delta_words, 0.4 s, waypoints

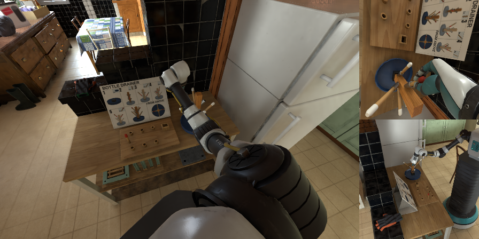R 38 524 625, 60 78 15, -76 52 39, 4, tips 15 38 124, 23 53 125, 6 60 124, -10 43 56, -22 42 51. Base. Head -42 48. Camera 777, 0 75 66, 100 0 0

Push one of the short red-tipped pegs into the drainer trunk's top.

R right 8 down 8 away 2 tipaway 0 close 4t499509497i500498499m500493497r500500500l501499500 B500500500 E500500
